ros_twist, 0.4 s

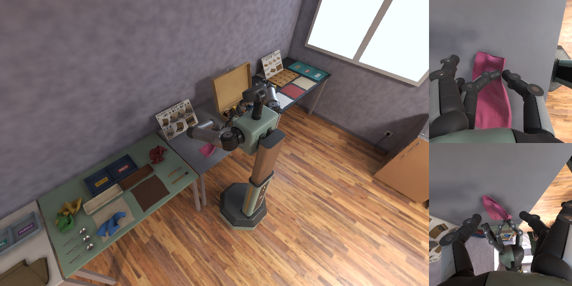R 482 -199 128, 0 59 -81, -100 0 1, 70, tips 0 -45 145, 23 103 129, 0 43 147, -23 100 132. L 468 -62 100, 9 -35 -93, -99 0 -10, 0, tips 0 11 145, 23 -78 145, 0 -6 144, -23 -77 145. Base. Camera -516 891 1618, 49 -43 -76, -67 -74 -1

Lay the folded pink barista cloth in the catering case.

right_twist: {linear: {x: 0.013, y: 0.042, z: -0.013}, angular: {x: 0.30, y: 0.00, z: 0.00}}
right_gripper: {position: 0.060}
right_thumb: {thumb_x: 0.000, thumb_y: 0.001, thumb_z: 0.000}
right_index: {index_x: 0.000, index_y: -0.002, index_z: 0.000}
right_middle: {middle_x: 0.000, middle_y: -0.002, middle_z: -0.001}
right_ring: {ring_x: 0.000, ring_y: -0.004, ring_z: 0.003}
left_twist: {linear: {x: 0.021, y: 0.024, z: 0.063}, angular: {x: -0.03, y: 0.11, z: 0.00}}
left_gripper: {position: 0.000}
left_thumb: {thumb_x: 0.000, thumb_y: 0.000, thumb_z: 0.000}
left_index: {index_x: 0.000, index_y: 0.000, index_z: 0.000}
left_middle: {middle_x: 0.000, middle_y: 0.000, middle_z: 0.000}
left_ring: {ring_x: 0.000, ring_y: 0.000, ring_z: 0.000}
cmd_vel: {linear: {x: 0.000, y: 0.000}, angular: {z: 0.000}}
